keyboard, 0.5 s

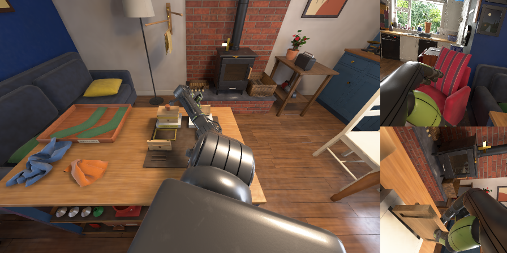R 65 519 749, 61 79 1, 4 -4 100, 1, tips 16 36 124, 16 58 125, 6 45 63, -10 43 56, -22 41 51. L -514 304 -144, -54 56 63, 84 37 39, 96, tips 15 12 123, 21 -106 124, 4 -106 125, -13 -107 122, -28 -104 102. Base. Head -71 43. Camera 642, 0 69 73, 100 0 0

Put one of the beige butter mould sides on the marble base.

R> a2 f6 x1
